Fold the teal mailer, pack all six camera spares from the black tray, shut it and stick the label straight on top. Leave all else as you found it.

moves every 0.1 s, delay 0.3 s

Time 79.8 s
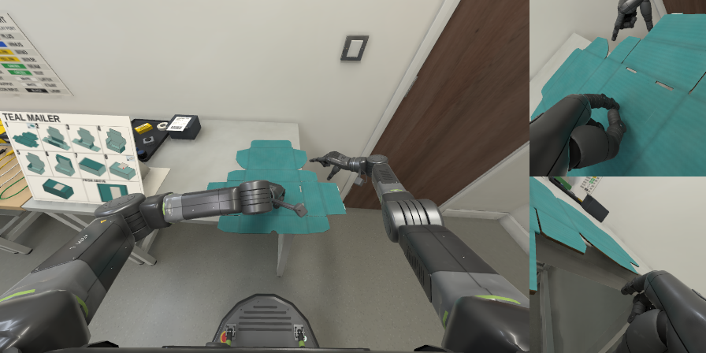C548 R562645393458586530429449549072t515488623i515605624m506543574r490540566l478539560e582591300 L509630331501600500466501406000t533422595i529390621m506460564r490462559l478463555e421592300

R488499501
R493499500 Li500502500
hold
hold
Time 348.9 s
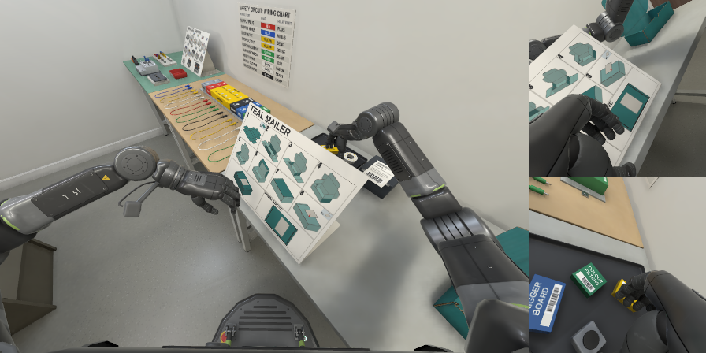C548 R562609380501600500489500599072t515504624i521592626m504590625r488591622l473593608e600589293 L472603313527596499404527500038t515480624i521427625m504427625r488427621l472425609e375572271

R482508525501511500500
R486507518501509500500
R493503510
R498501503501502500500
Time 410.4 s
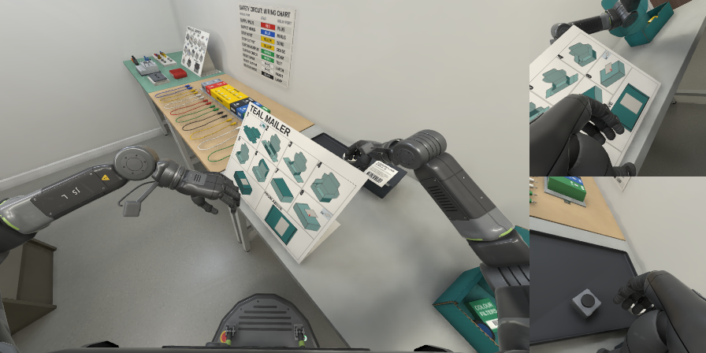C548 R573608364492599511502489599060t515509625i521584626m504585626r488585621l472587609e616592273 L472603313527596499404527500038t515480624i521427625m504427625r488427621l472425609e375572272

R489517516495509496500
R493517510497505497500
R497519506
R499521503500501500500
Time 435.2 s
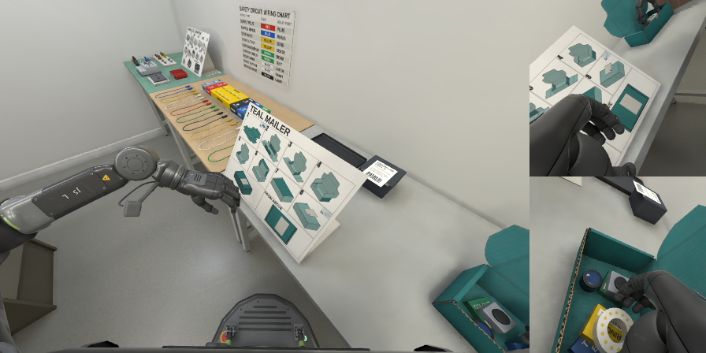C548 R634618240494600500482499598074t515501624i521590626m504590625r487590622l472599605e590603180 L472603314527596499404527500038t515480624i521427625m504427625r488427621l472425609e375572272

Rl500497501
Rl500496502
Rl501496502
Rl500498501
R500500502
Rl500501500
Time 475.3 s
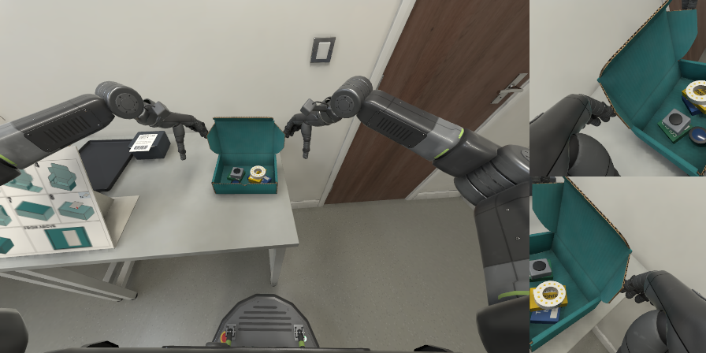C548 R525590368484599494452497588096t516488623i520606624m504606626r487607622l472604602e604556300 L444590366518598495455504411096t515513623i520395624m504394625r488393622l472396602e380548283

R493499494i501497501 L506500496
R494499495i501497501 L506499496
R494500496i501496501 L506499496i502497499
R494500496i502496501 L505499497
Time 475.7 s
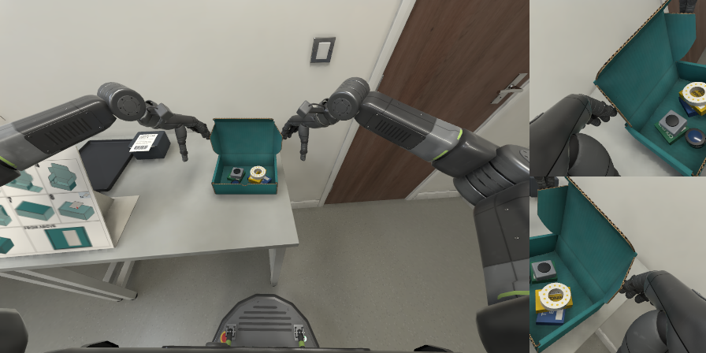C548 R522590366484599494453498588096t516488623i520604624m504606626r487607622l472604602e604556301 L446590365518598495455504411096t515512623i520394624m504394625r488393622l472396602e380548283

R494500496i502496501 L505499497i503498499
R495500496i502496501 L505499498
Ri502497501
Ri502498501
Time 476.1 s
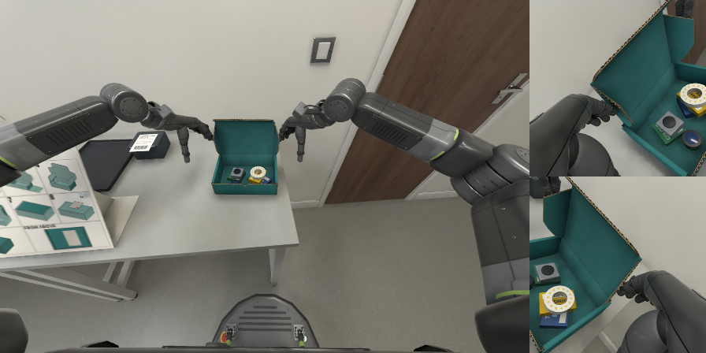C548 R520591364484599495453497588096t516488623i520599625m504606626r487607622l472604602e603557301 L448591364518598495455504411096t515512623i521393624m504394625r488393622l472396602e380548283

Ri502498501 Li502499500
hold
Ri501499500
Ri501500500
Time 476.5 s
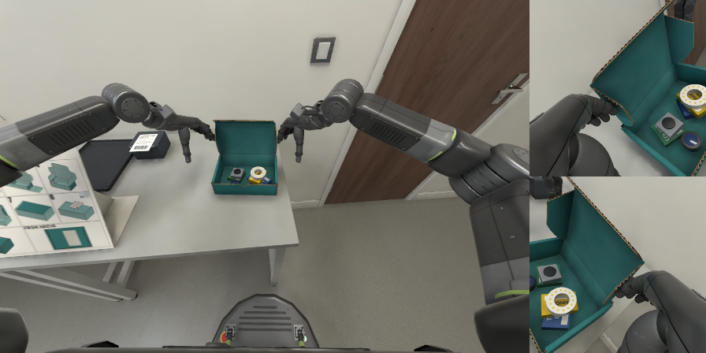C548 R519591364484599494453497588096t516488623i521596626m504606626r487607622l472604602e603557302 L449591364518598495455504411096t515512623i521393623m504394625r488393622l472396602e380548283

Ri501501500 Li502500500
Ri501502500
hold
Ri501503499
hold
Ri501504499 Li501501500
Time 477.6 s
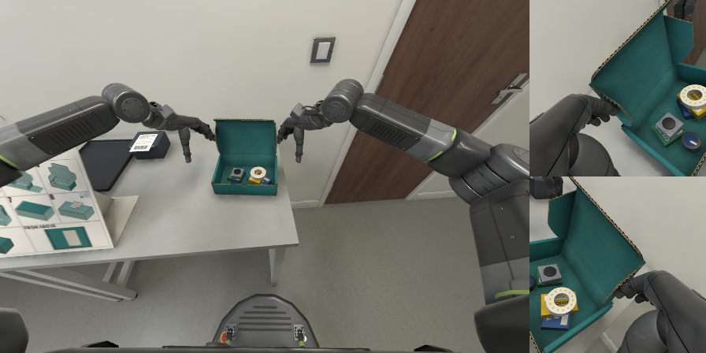C548 R519591364484599494453497588096t516488623i521595626m504606626r487607622l472604602e602557302 L449591364518598495455504411096t515512623i521395624m504394625r488393622l472396602e380548283

R498501496i501501500 L501500496i501504501
R498501495500500501500i501499500e501498500 L500500495i501504501
R498502494 L500500494
R499502494499500501500i501499501 L500501493i501503501
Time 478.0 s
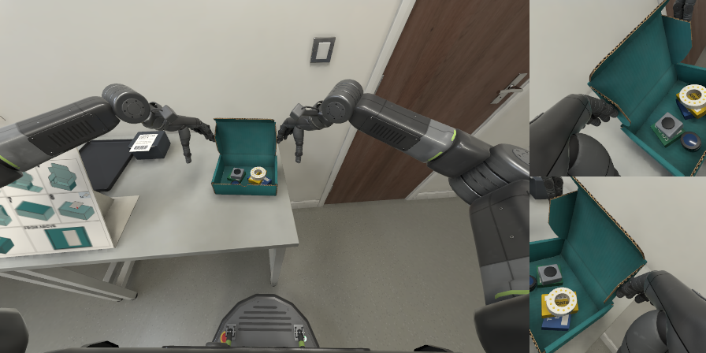C548 R519591364484599494453497588096t516488623i520597626m504606626r487607622l472604602e603557302 L449591363518598495455504411096t515512623i521398625m504394625r488393622l472396602e380549283

R498502493499499501500 L500501493
R498503493499499501500i502500500 L500502492
R499503492i502502499 L501503492
R500503492499500501500i502504499 L501503492i500499500
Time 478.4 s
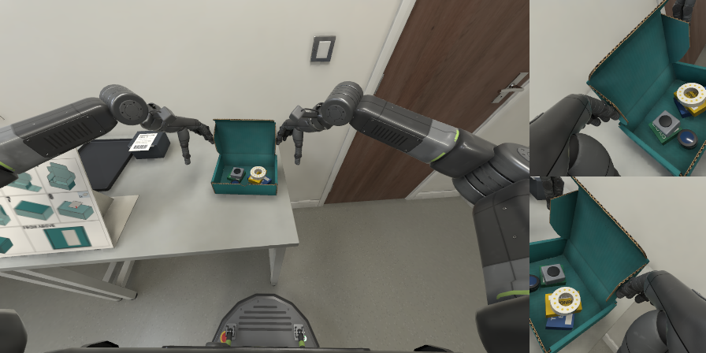C548 R518591362483598494453497588096t516488623i520596627m504606626r487607622l472604602e603556301 L449591361518598495455504411096t515513623i521402626m504394625r488393622l472396602e379549282

R500504492499500502500i501506499 L501503492i499493498
R500505493i501504499 L500503492i499492498
R500505493500500501500i500504499 L501504491i500493498
R501505492500500501500i500504499 L501505491
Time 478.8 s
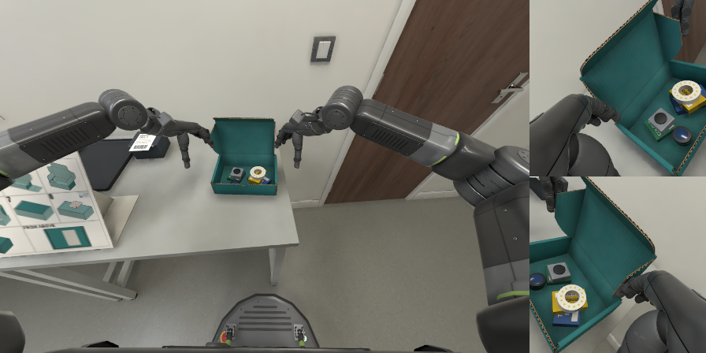C548 R517593359482598493453498588096t516488623i521597626m504606626r487607622l472604602e604557300 L449592359518598495454504411096t515513623i522403627m504394625r488393622l472396602e378549280

R501505492i499504499 L500505491
R501505493499499501500 L500504493
R500503496 L500502496
hold
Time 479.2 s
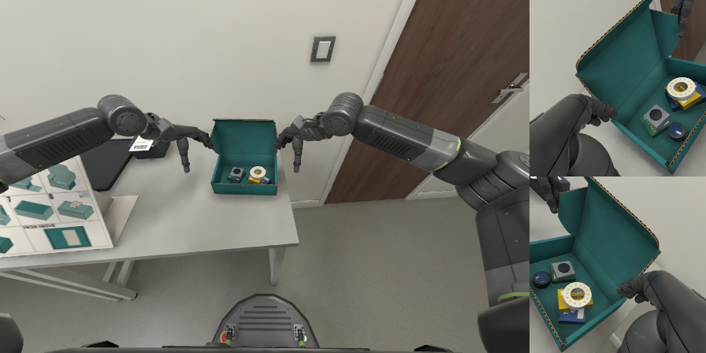C548 R517595357480598492453497588096t516488623i522604625m504606625r487607622l472604602e606559299 L449594356518598495455504411096t515513623i521395625m504394625r488393622l472396602e377550278

R500499499
R500499499500500500500
hold
hold
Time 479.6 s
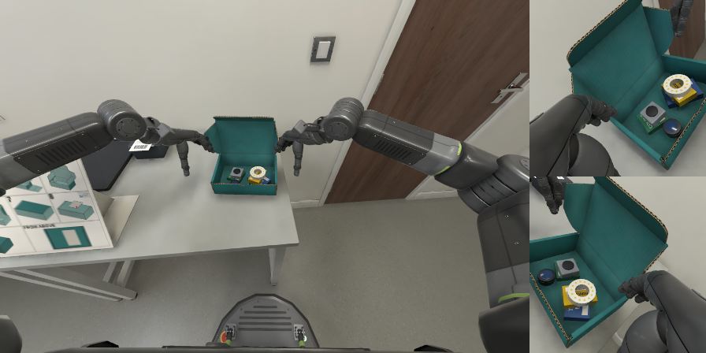C548 R517597355479597492453498588096t515488623i521606624m504606626r487607622l472604602e607560298 L449596354518598495454504411096t515513623i521396625m504394625r488393622l472396602e376550277

Rm501501499
hold
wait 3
Rm501500500
hold
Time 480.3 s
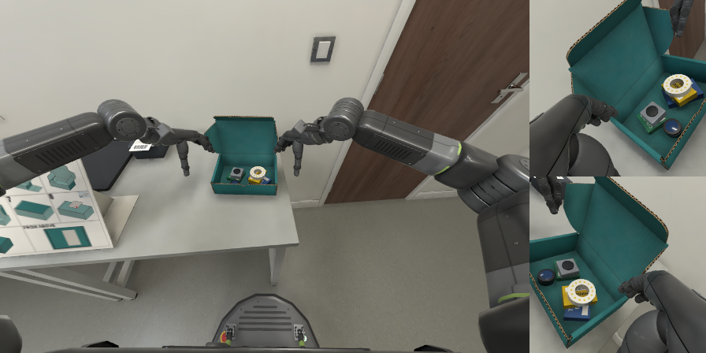C548 R517597355479597492453498588096t515488623i521606624m504607625r487607622l472604602e607560298 L449596354518598495454504411096t515513623i521396625m504394625r488393622l472396602e376550277

Rm502500501
hold
hold
Rm501499500
hold
Rm500499500
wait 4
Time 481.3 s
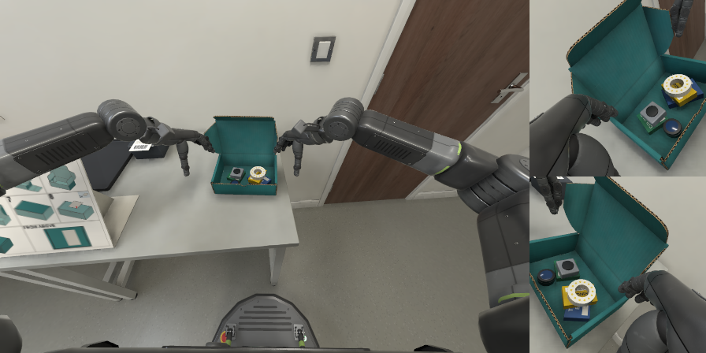C548 R517597355479597491453498588096t515488623i521606624m504606625r487607622l472604602e607560298 L449596354518598495454504411096t515513623i521396625m504394625r488393622l472396602e376550277

R501499499
Rm499501500
hold
hold
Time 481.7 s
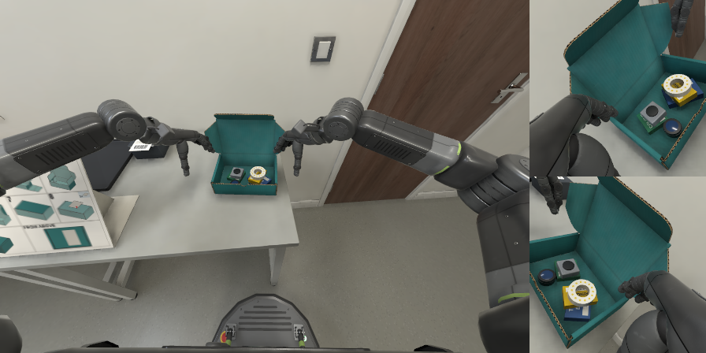C548 R517597355479597491452498588096t515488623i521606624m505606625r487607622l472604602e607560298 L449596354518598495454504411096t515513623i521396625m504394625r488393622l472396602e376550277

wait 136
R508495500500500501500t500503501i500498501m500497500r501497499l500498501 L495494499t500499500i500501500m500501500r500501500l500501500
R515491500499499502500t500507502i500495501 L488490500499501499500t500496501i500502500r500506500l500504502
R522487501499499502500i500496501m500495500r500496500l500498501 L483486502498502497500t500482504i500509502m500507501r500507500l500504502
R523484503498499502500t500507501i500497500m500493500r500495500l500497502 L483485505497503497500t500492501i500501499m500505500r500503500l500501501
R522480508498499503500m500495500r500494500l501494503 L484482512497503497500t500495500m500505500r500505500l501504502
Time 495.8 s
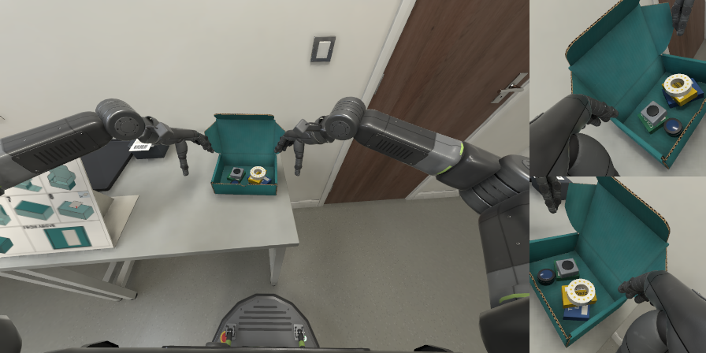C548 R520595355478597491452498588096t515490624i521602625m504604625r488604621l472602603e609559297 L446594354519598494454504411096t515511623i521400626m504394625r488396622l472398603e375550276

R519479514498498503500t499506500i501500499m500494500r500493500l501494503 L486481519497503496500i500496498m500506500r500505500l501505503
R515481520498498503500t499503500i501497499m500495500r500495500l500493503 L488482526497502496500t500498499i500502498m500505500l500507503
R510485525498498503500t500505500i500498498m500493500r500495500l500497501 L490486530497503496500t500496500i500502498m500507500r500506500l500508503
R502490529498498504500t500508500i500498498r500495500l500497501 L496491533497503496500t500495500i500502498m500510500l500505502e521497528
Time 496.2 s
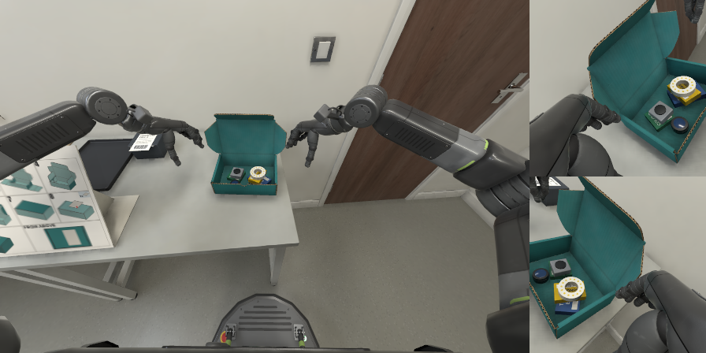C548 R528588359475596488451498587083t515498625i521595627m504598625r488597621l473597606e612558295 L440588359523597490451503413083t515501625i521406627m504402625r488403622l472402606e376550278

R495496531498498504500t500505500i500495499m500494500r500493500l500495502e477498518 L503497534497503496500t500493500i500506499m500507500r500507500l500505501
R489500533498499503500t500508500i500491500m500495500l500492502 L511499534497503496500t500496500i500509500m500505500
R487500534499499503500t500504500i500489500m500495500r500495500l500492501 L516500534497502496500t500496500i500510500m500505500r500505500
R486503530498499502500t500502500i500497500m500495500r500495500 L519502529498502497500t500496500i500504500m500505500r500505500l500503499
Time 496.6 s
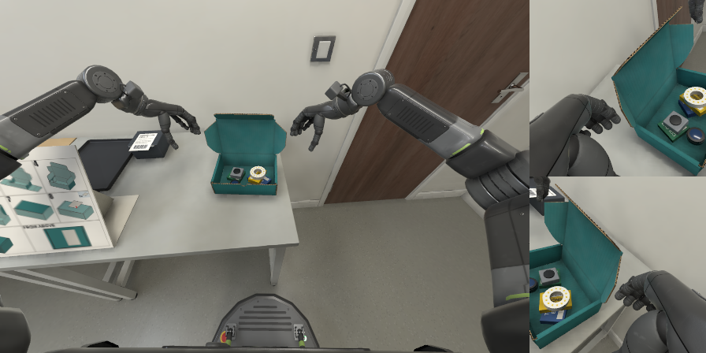C548 R529584370471594484448499585070t515506625i521591626m504590625r488590621l472592608e605557299 L438584371528595484447501415070t515496624i521410626m504412625r488409622l473412610e384548288

R486502526499499502500t500503500i500496500m500495500r500495500l500497500 L519501524498502498500t500493500i500504500m500505500r500505500
R484502521499499502500t500507500i500495500m500495500r500495500l500496500 L519501518499501498500t500496500i500504500m500505500r500505500l499503500
R483503517t500502500i500496500m500495500r500495500 L520502514499501498500t500496500m500505500r500505500l499503500
R483503513500500501500t500502500i500497500m500495500r500496500 L519502510t500496500r500505500
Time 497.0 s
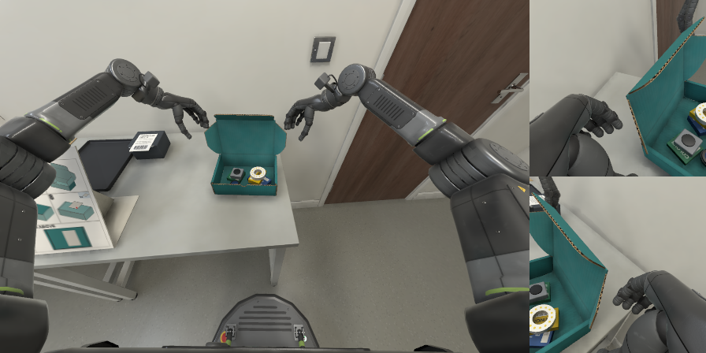C548 R523586382468593481447499584058t515510625i521582626m504584625r488583621l473584609e592557307 L444585384532592479444501417057t515490624i521419626m504417625r488416622l473417609e397550300

R484501508501500501500t500501499i500498499m500499499 L517502507500501499500t500498500i500502500m500501500
R487500500t501510498i500494499m500498499 L513501500t501492499i500505499m500503499
R489499492t500502500i500501500m500499500 L512499493501500500500t500499500i500500499m500501500
R492498487502500500500t500506500i500498500m500497500 L509498488t500499500i500498500
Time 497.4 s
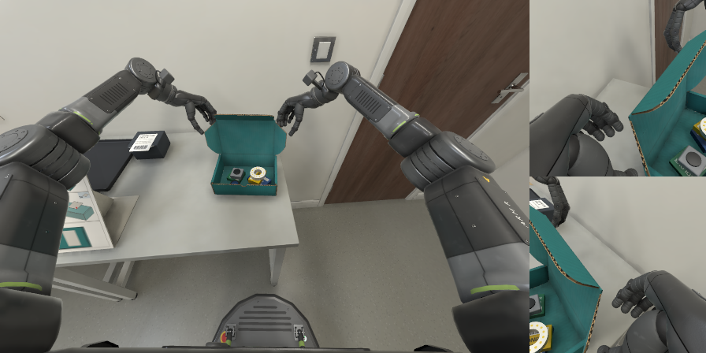C548 R517587388467592479446499584050t515513625i521577626m504578625r488579621l473580609e584557310 L451586388534591478443501418049t515486624i521422626m504422626r488421622l472420609e405551304

R492497486t499497500i500503500m500500501 L509498486502500500500t500502500
R493498488502500500500t500498500 L507499488502500500500
R493499490502500500500t501496500m500501500e507499498 L507499490502500500500t501501500
R494500492502500500500 L507499492502500500500e493499496
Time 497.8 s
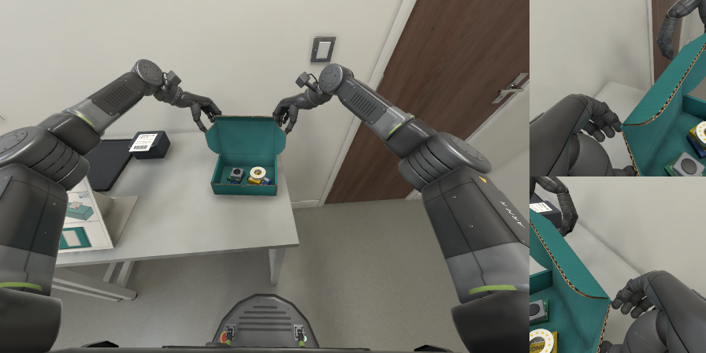C548 R513587385466592481446497584042t514519624i521575625m504576625r488578621l473580609e584558310 L455586386534592479443502418046t514483624i521422625m504423625r488422622l472420609e403551303

R494499493502500500500 L507498493502500500500
R494498494502500500500 L507497494502500499500
R494499494t502500500 L507499494
R495500495501500500500 L506499495501500500500t502499501
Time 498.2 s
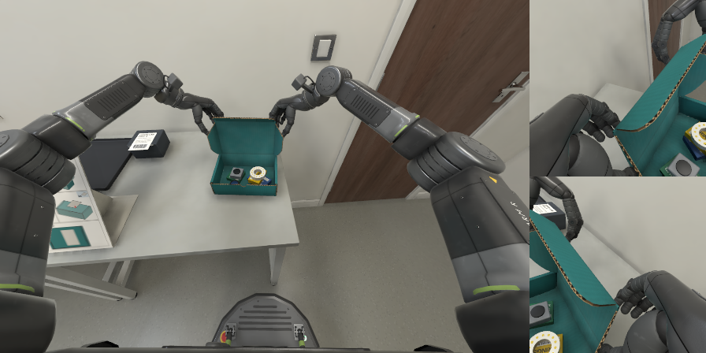C548 R510586382467593484446495584047t514515624i521577625m504577625r488578621l473580609e587557309 L458585383534592482443504418047t514485624i521422625m504423625r488422622l472420609e399550301

R496500496501500500500t503502500 L505499496t502498501
R496499496 L504499496502500500500t503498501
R497499496502500501500t503503501 L503500496t503498500
R498500494503500500500 L502501494503500500500
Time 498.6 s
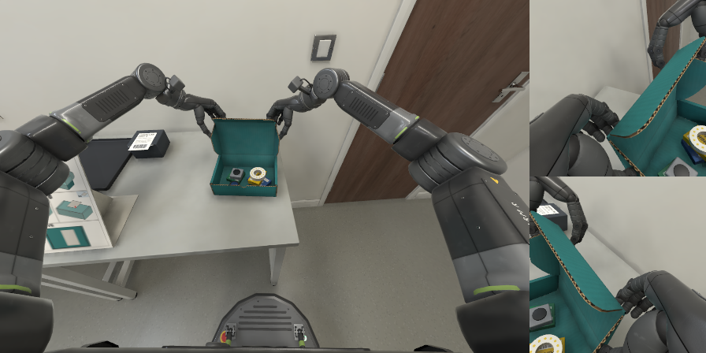C548 R508586380467593485445494584048t514514624i521577625m504577625r488578621l473580609e587557309 L460586381534592483443506418048t514485625i521422625m504423625r488422622l472420609e398550300

R499502492504500500500 L502502491504500500500
R500503490505501500500t503503500 L501503489505500500500
R501504490505501500500 L501503490505499500500t503498500
R500502493504500500500 L501502493
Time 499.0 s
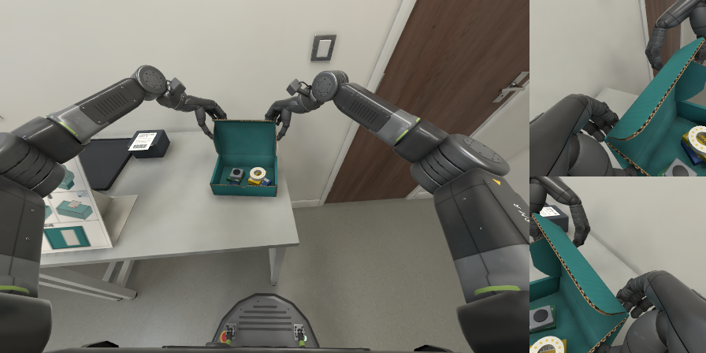C548 R507586379467594488445491583047t515515625i521577625m504577625r488578621l473580609e588557309 L461586380534593486443508418046t514484625i521422625m504423625r488422622l472420609e396551299

hold
Lt503499499
hold
hold
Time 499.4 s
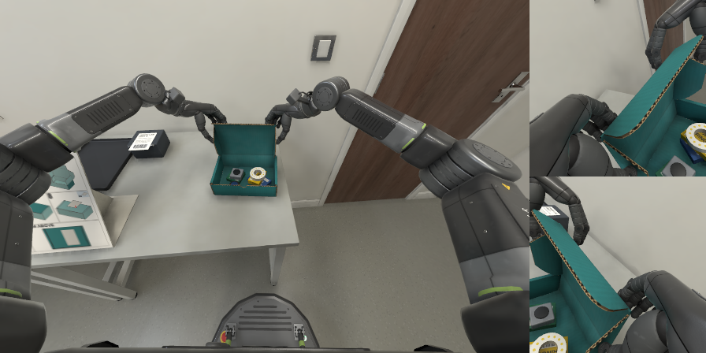C548 R507588377467594494446487583046t515517625i521577625m504577625r488578621l473580609e592559307 L461587377534594491443513419046t515483625i521422625m504423625r488422622l472420609e392552296

R500500498 L501499499501500500500
R499500497t501501499 L501500498t502500500
R499502497502500500500 L500501497502500500500
R498502497503500500500 L500502496503500500500t501500501
R499503496504500500500 L501503495504500499500
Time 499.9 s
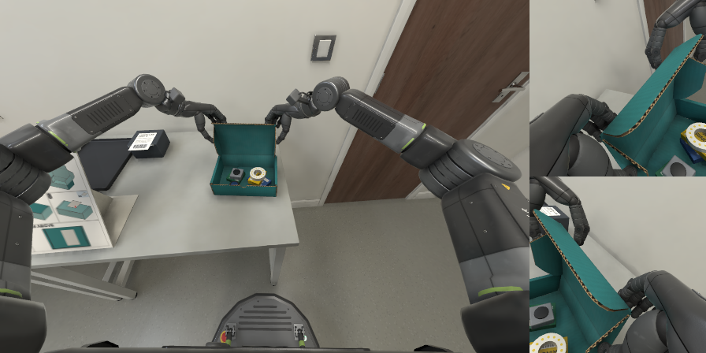C548 R507588376467594494446486583046t516517625i521577625m504577625r488578621l473580609e592559307 L461588377534594491443513419046t516483624i521422625m504423625r488422622l472420609e392552295

R499503494505501500500 L501503494505500499500i500501500
R500505493506501500500 L501504493506500500500
R500505492507500500500t502501501 L501504493507500500500t501498500
R499505492507500500500 L501505493507500500500
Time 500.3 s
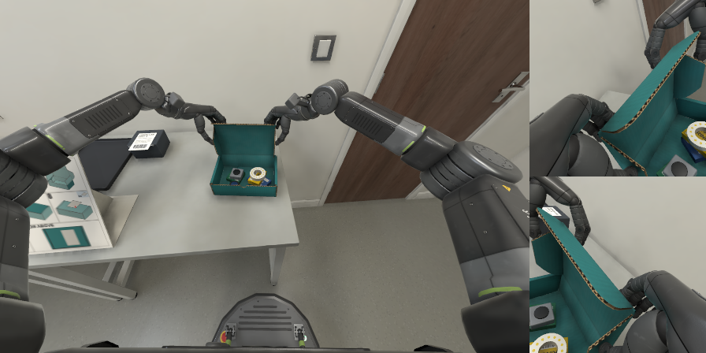C548 R506589376467594496445484582046t515517624i521577625m504577625r488578621l473580609e593559306 L460588377534594494443516419047t516484624i521422625m504423625r488422622l472420609e390553294

R500505492507500500500 L500506492507500500500i501502500
R500504493507500500500 L500506492508500500500
R500505493508500500500 L500506492508500499500
R500505493509500500500e508504494 L501506493508500499500t500498500e492502490
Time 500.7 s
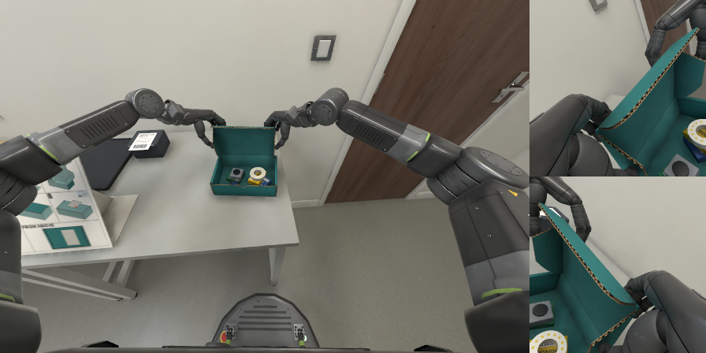C548 R506591374467594506446476580047t515516625i521578625m504577625r488578621l473580609e598562304 L461591375534594504443524421047t516485625i521422626m504423625r488422622l472420609e386555290

R500506492509500500500t501502500 L501506493508500500500i500503500
R500506493508500500500 L501506493508500500500
R500506494506500500500 L501506493507500500500t501497500
R499502496504500500500
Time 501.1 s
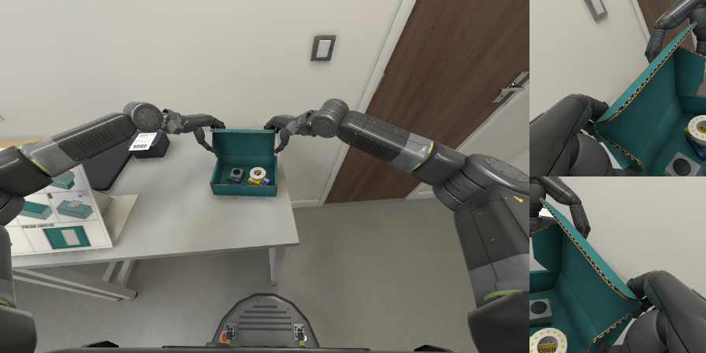C548 R506593372467593515446468578047t516516625i521578625m504577625r488578621l473580609e600563302 L460593373535593513443532424047t515484625i521422626m504423625r488422622l472420609e383556287

hold
Ri500499500 Li499504499
Rt501502499 Lt501498499
hold
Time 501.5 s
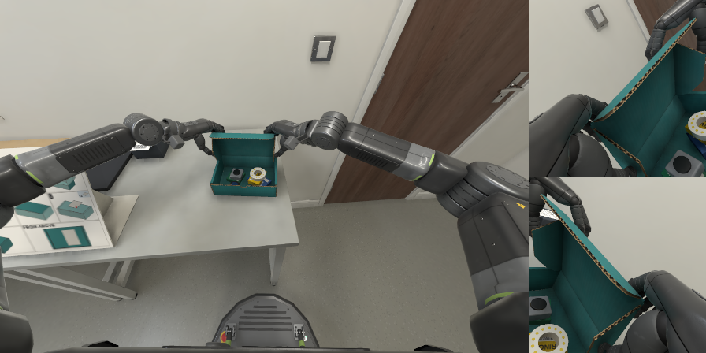C548 R506596370467592524445461574047t515516625i521578625m504577625r488578621l473580609e602566301 L460595371535591521443539427046t515484625i521422626m504423625r488422622l472420609e381557284

Ri501498500
R500500498501500500500i501498501 L500500498501500500500
R500501496503500500500 L500502496503500500500t501498500i501503500
R500503494505500500500 L500504494505500500500
R500504493506500500500t500502501i500498500 L500504493506500500500
